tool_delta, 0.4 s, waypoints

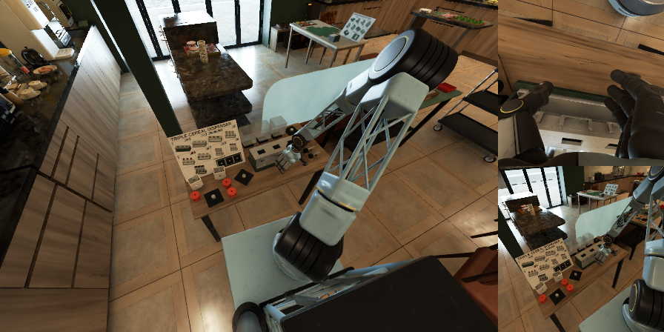R 250 854 649, -7 99 15, -84 2 -54, 100, tips 0 -63 176, 30 60 178, 0 60 178, -30 60 178. Base. Camera 937, 0 80 60, 100 0 0

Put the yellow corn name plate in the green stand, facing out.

R432464430508501551501t500500500i500500500m500500500r500500500 B500500500
